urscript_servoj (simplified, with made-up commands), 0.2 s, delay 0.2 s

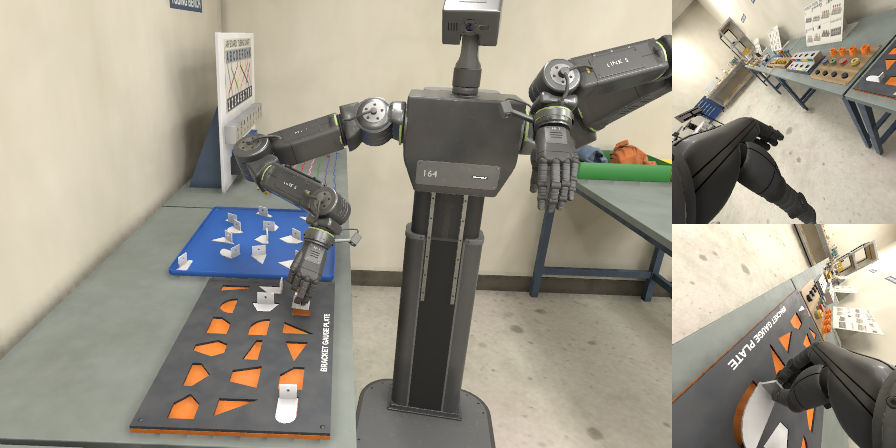R joints 37 71 -61 130 25 -76 50, 430 -306 52, -2 -35 -94, 99 11 -6, 0, tips 12 33 104, 19 44 105, 5 44 105, -9 36 47, -18 35 43. L joints 141 40 -120 125 87 -67 82, 459 116 324, 0 0 -100, -100 0 0, 81, tips 13 10 103, 18 -89 104, 3 -90 105, -11 -90 102, -24 -88 86. Torso joints 760. Base. Camera 1340 -87 571, -92 -15 -35, -18 98 4
right: servoj([0.6389, 1.2336, -1.0692, 2.2645, 0.4367, -1.3282, 0.8731])
right: rq_move(255)
right: set_thumb([0.012, 0.033, 0.104])
right: set_index([0.019, 0.044, 0.105])
right: set_middle([0.005, 0.044, 0.105])
right: set_ring([-0.009, 0.036, 0.047])
right: set_little([-0.018, 0.035, 0.043])
left: servoj([2.4671, 0.7050, -2.1017, 2.1798, 1.5202, -1.1637, 1.4373])
left: rq_move(0)
left: set_thumb([0.013, 0.010, 0.103])
left: set_index([0.018, -0.089, 0.104])
left: set_middle([0.003, -0.090, 0.105])
left: set_ring([-0.011, -0.090, 0.102])
left: set_little([-0.024, -0.088, 0.086])
set_torso([0.760])
set_base([0.000, 0.000, 0.0000])

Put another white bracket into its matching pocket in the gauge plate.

right: servoj([0.6283, 1.2327, -1.0797, 2.2411, 0.4403, -1.2780, 0.8363])
right: set_thumb([0.014, 0.046, 0.099])
right: set_index([0.018, 0.037, 0.103])
right: set_middle([0.004, 0.039, 0.102])
right: set_ring([-0.008, 0.035, 0.047])
set_base([0.000, 0.000, 0.0001])
